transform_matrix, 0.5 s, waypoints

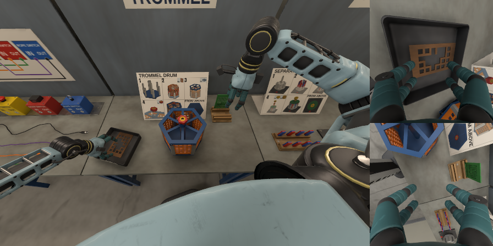R 388 -321 339, 0 0 -100, 81 -58 0, 55, tips 19 -36 131, 19 36 131, -19 36 131, -19 -36 131. L 496 267 79, 34 -23 -91, 75 -51 42, 60, tips 19 38 131, 19 -39 131, -19 -38 131, -19 38 131. Base. Camera 120 -24 695, 52 -18 -83, -33 -94 0
right matrix: 0.584 0.811 0.001 0.388 0.811 -0.584 0.002 -0.321 0.002 0.000 -1.000 0.339; gripper: 0.055; thumb: 0.019 -0.036 0.131; index: 0.019 0.036 0.131; middle: -0.019 0.036 0.131; ring: -0.019 -0.036 0.131
left matrix: 0.560 0.754 0.343 0.496 0.828 -0.509 -0.234 0.267 -0.002 0.415 -0.910 0.079; gripper: 0.060; thumb: 0.019 0.038 0.131; index: 0.019 -0.039 0.131; middle: -0.019 -0.038 0.131; ring: -0.019 0.038 0.131
base: 0.000 0.000 0.000

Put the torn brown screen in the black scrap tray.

left matrix: 0.560 0.779 0.281 0.471 0.828 -0.525 -0.194 0.284 -0.004 0.342 -0.940 0.079; index: 0.019 -0.038 0.131
